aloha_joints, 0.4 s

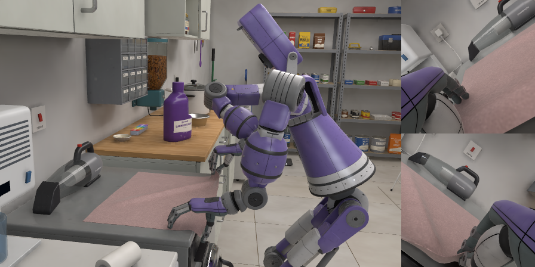R joints 121 -8 -126 135 -153 115 -38, 350 62 38, 42 5 -91, 90 10 42, 0, tips 14 41 124, 21 48 125, 3 47 125, -13 47 122. L joints 5 113 -53 114 113 54 -8, 370 488 -9, 45 3 -89, -89 -6 -46, 89, tips 15 5 124, 21 -99 126, 4 -99 125, -12 -99 121. Torso joints 401. Camera 176 1543 502, 15 -97 -21, -99 -16 2
[0.094, 1.976, -0.917, 1.997, 1.965, 0.944, -0.134, 0.92, 0.015, 0.005, 0.124, 0.021, -0.099, 0.126, 0.004, -0.099, 0.125, -0.012, -0.099, 0.121, 2.105, -0.133, -2.191, 2.362, -2.662, 2.007, -0.655, 0.00, 0.014, 0.041, 0.124, 0.021, 0.048, 0.125, 0.003, 0.047, 0.125, -0.013, 0.047, 0.122, 0.401]

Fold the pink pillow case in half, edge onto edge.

[0.105, 2.005, -0.914, 2.007, 1.974, 0.930, -0.120, 0.92, 0.015, 0.005, 0.124, 0.022, -0.099, 0.126, 0.004, -0.098, 0.126, -0.012, -0.099, 0.121, 2.105, -0.133, -2.191, 2.361, -2.662, 2.006, -0.655, 0.00, 0.021, 0.082, 0.099, 0.018, 0.023, 0.111, 0.006, 0.034, 0.117, -0.013, 0.047, 0.122, 0.401]
